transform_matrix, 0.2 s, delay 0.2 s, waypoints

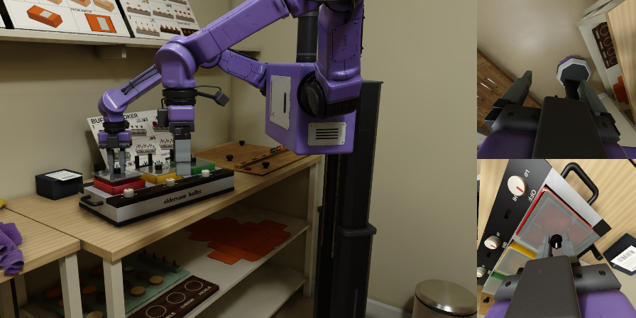R 625 -133 138, 0 0 -100, 100 -9 0, 23. L 441 340 270, 0 0 -100, 0 -100 0, 94. Base. Camera 478 1140 472, -19 -95 -24, -98 19 1
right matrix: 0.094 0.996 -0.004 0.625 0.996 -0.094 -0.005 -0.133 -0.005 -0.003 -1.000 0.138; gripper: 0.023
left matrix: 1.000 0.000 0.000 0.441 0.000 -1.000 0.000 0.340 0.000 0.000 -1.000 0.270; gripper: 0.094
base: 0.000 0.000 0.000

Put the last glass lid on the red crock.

right matrix: 0.096 0.995 -0.005 0.622 0.995 -0.096 -0.007 -0.128 -0.008 -0.005 -1.000 0.136; gripper: 0.000
left matrix: 1.000 0.000 0.000 0.441 0.000 -1.000 0.001 0.340 0.000 -0.001 -1.000 0.270
